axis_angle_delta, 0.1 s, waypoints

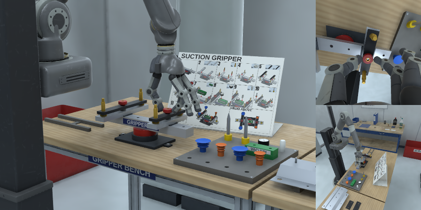R 474 -122 140, 0 -4 -100, 11 -99 4, 32, tips 0 -29 176, 30 95 176, 0 26 178, -30 94 176. Base. Camera -924 -1084 555, 79 57 -24, 58 -81 -1

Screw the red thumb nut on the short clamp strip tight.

position: 0.0 0.0 0.0; rotation: 0.00 0.00 1.00 28.0; gripper: 3.3; thumb: 0.0 0.0 -0.1; index: 0.0 1.4 -0.7; middle: 0.0 0.0 0.0; ring: 0.0 1.3 -0.7
base: 0.0 0.0 0.0
